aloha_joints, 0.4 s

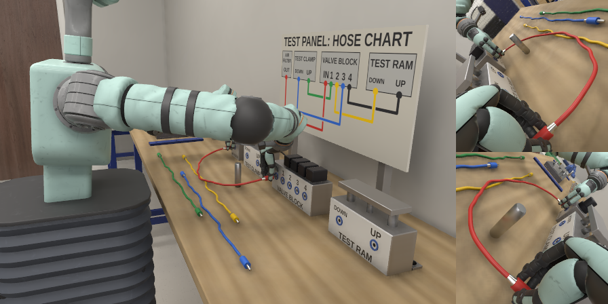R joints 79 50 -76 86 129 -60 -33, 518 -82 48, 2 0 -100, 2 100 0, 8, tips 13 26 105, 21 46 106, 5 47 105. L joints 45 36 -4 77 125 -133 -19, 517 260 49, -3 0 -100, 0 100 0, 8, tips 12 -25 105, 20 -46 106, 5 -46 105. Torso joints 260. Base. Camera 70 -1006 411, 32 91 -27, 94 -33 0
[0.787, 0.622, -0.068, 1.338, 2.174, -2.317, -0.324, 0.10, 0.012, -0.025, 0.105, 0.020, -0.046, 0.106, 0.005, -0.046, 0.105, 1.378, 0.872, -1.331, 1.493, 2.245, -1.043, -0.578, 0.10, 0.013, 0.026, 0.105, 0.021, 0.046, 0.106, 0.005, 0.047, 0.105, 0.260, 0.000, 0.000, 0.000]

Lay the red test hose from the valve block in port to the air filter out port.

[0.811, 0.627, -0.077, 1.304, 2.180, -2.324, -0.325, 0.00, 0.015, -0.049, 0.097, 0.017, -0.031, 0.100, 0.004, -0.037, 0.100, 1.379, 0.851, -1.319, 1.427, 2.311, -1.099, -0.594, 0.00, 0.015, 0.050, 0.096, 0.017, 0.033, 0.100, 0.005, 0.037, 0.101, 0.260, 0.000, 0.000, 0.000]
